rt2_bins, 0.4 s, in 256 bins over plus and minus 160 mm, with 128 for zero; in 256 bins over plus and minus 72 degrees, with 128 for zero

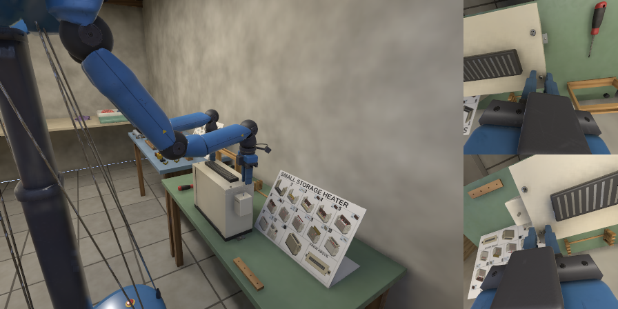R 592 -168 268, -1 0 -100, 12 99 0, 20. L 589 157 268, 0 0 -100, 32 95 -1, 20. Base. Camera 51 -956 708, 48 81 -32, 86 -51 0

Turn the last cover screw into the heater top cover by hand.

0 128 128 128 128 128 128 255 128 128 128 128 128 128 255 128 128 128
